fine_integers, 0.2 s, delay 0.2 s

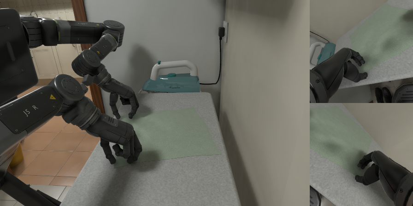R 408 -84 894, 0 0 -100, 97 23 0, 28, tips 15 21 125, 24 63 125, 6 64 125, -10 41 66, -21 39 59. L 354 152 894, -1 0 -100, -98 -22 0, 29, tips 14 -21 125, 24 -65 125, 6 -63 125, -10 -40 66, -21 -39 60. Camera 575 -519 1254, -15 90 -42, 99 13 -7
40781,-8391,89435,19472,24623,-3,2765,1458,2067,12502,2392,6302,12534,596,6362,12490,-970,4060,6559,-2094,3925,5921,35413,15181,89416,24486,-19638,-69,2859,1416,-2051,12501,2353,-6473,12518,616,-6346,12493,-978,-4017,6578,-2075,-3937,5965

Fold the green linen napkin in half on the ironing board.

41716,-8272,89083,19473,24571,23,1147,1492,3034,12395,2390,5473,12531,596,5709,12492,-974,4065,6565,-2069,3925,5911,36375,15490,89133,24536,-19656,-63,321,1494,-3042,12430,2348,-5826,12489,615,-5683,12490,-983,-4022,6545,-2043,-3936,5987
